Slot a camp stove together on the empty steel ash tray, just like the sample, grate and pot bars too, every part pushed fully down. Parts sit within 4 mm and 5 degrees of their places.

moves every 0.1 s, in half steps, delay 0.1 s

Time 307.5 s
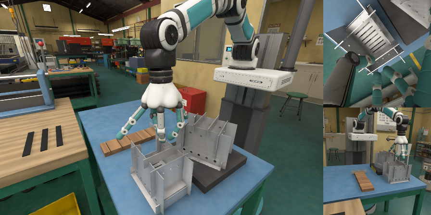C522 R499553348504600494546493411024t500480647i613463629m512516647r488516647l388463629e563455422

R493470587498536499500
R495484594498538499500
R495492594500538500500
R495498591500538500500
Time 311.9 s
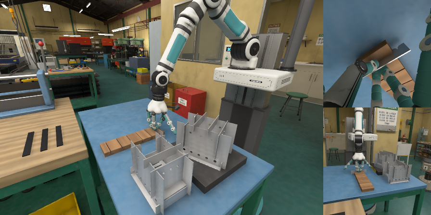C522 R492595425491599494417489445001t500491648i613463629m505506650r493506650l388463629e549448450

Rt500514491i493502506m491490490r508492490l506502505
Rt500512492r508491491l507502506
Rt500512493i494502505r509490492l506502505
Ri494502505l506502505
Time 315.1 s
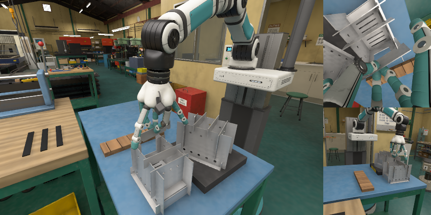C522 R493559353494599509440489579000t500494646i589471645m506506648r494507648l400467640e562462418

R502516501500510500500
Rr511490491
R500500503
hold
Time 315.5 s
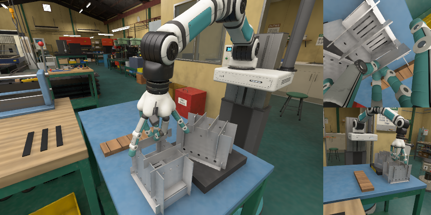C522 R493562352494599510445489583000t500494646i589471645m506507648r494507647l400467640e561464417

hold
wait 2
R500496506
hold
hold
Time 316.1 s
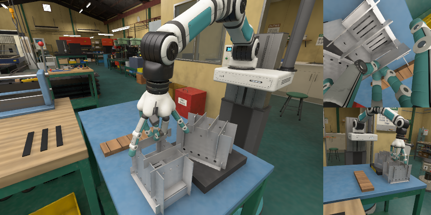C522 R493562353494599510445489583000t500494646i589471645m506506648r494507647l400467640e561463417

hold
R503504503497502503500
R503508503496504507500
R503508503498504506500t500512492m492491493
R500508503
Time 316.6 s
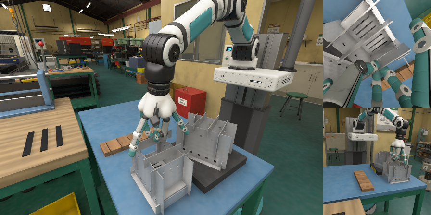C522 R493564353491599508447488584000t500494646i589471645m506506648r494507647l400467640e562462418

R499512502
R499514502
R500512503
R500512503
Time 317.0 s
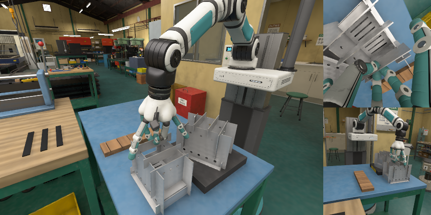C522 R493567352491599508447488584000t500494646i589471645m506507648r494507647l400467640e561464417

R502510504
R502508504t501512493m493491494r511489491
hold
R500500503
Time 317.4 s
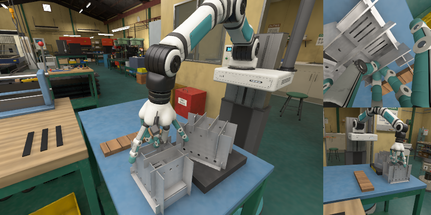C522 R493569353491599508447488584000t500494646i589471645m506507648r494507647l400467640e561464417

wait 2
Rt501509494m494493495r508491493
Rt500503498m498498498r503497498
R500502503t500499500m500501500r500501500
hold
Rt500499500m500501500r500501500
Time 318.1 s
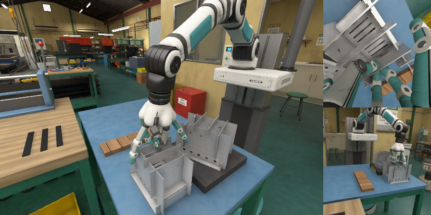C522 R493570353491599508447488584003t500493646i589471645m507508649r493509648l400467640e561465417

Rm500501499r500500499
Rt500497499m501502499r499502499
Rt500493500i508497496m503505499r497504499l496499497
Rt500489500i513496492m504507499r496506499l493498495
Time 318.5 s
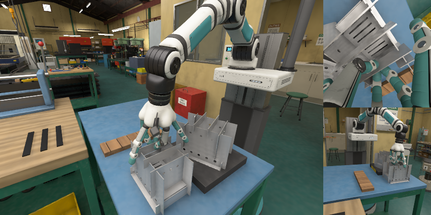C522 R493570353491599508447488584008t500490646i591471644m508510648r492510647l400467640e561465417

R500496503t500498501i515495490m500500499r500500499
R502488504t500498501i513496491m500501500r499501500l494498495
R502478504t500497500i509497493m501502500r498503500
R500466503t500492500i507498495m504506500r496507500l496499497
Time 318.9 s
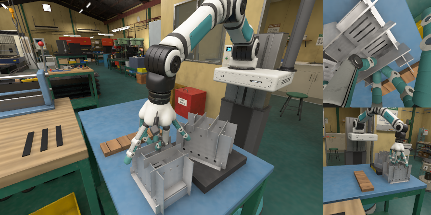C522 R493568353491599508447488584016t500484647i607465634m510513647r490513647l394465635e561464417

R500456503t500490500i506498495m506509500r494509500l496499497
R502446504t500489500m507510500r493510500l496499497
R505436507t500489500m507510500r493509500l496499496
R511428515l496499496
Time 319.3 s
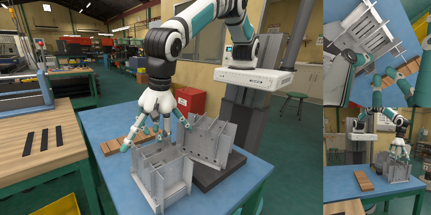C522 R493557353491599508447489584041t500471647i612464630m517523647r483523646l390464632e563458419

R518420521
R533422535
R545430545
R552454553
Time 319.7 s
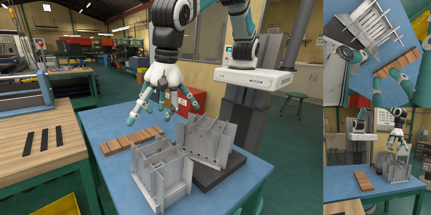C522 R500540360491599508447489584050t500467647i613464629m519527647r481526646l387464629e570443427

R550482555
R538506541
R524516524
R511512512
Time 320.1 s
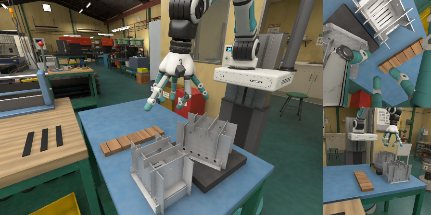C522 R508540368491599508447489584050t500467647i613464629m519527647r481526646l387464629e576435432

R503502505
hold
hold
hold
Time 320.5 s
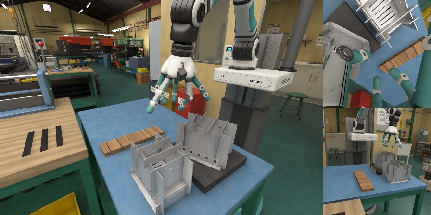C522 R509541368491599508447488584050t500467647i613464629m519527647r481526646l387464629e576435432

hold
hold
hold
hold
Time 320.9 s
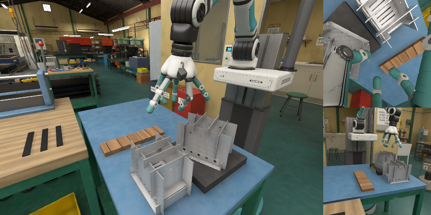C522 R509541368491599508447488584050t500467647i613464629m519527647r481526646l387464629e576435432

done
